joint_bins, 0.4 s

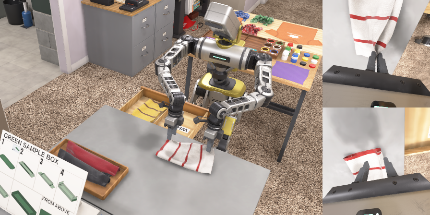R joints 87 6 -86 48 -99 88 -44, 592 -57 880, 9 -1 -100, -99 6 -9, 42. L joints 85 17 -78 52 77 -90 -60, 611 143 896, 11 -1 -99, -99 7 -11, 7. Torso joints 347. Base. Camera 1743 387 1952, -74 -33 -59, -44 90 5

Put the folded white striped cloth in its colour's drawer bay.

127 126 127 129 127 127 129 99 129 127 128 128 128 127 128 10 128 128 128 128
